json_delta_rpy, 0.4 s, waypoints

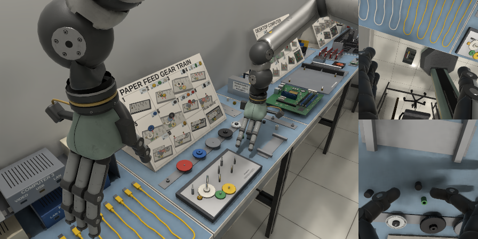R 409 -280 822, 0 4 -100, 2 100 4, 44, tips 0 -37 135, 23 102 129, 0 25 131, -23 103 129. L 474 340 1121, 0 0 -100, 0 -100 0, 126, tips 0 76 145, 23 -74 147, 0 -74 147, -23 -74 147. Base. Camera 233 533 1426, 44 -71 -55, -87 -49 -5

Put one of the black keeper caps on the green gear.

{"right": {"position": {"x": 0.5, "y": 0.3, "z": -2.7}, "rotation": {"roll": 0.0, "pitch": 0.1, "yaw": -0.5}, "grip": 0.22, "thumb": {"thumb_x": 0.0, "thumb_y": 12.2, "thumb_z": -6.3}, "middle": {"middle_x": 0.0, "middle_y": -4.5, "middle_z": 0.0}, "ring": {"ring_x": 0.0, "ring_y": 0.6, "ring_z": -0.7}}, "left": {"position": {"x": 0.2, "y": 0.2, "z": -0.1}}, "base": {"forward": 0.0, "left": -0.1, "turn_left": 0.0}}
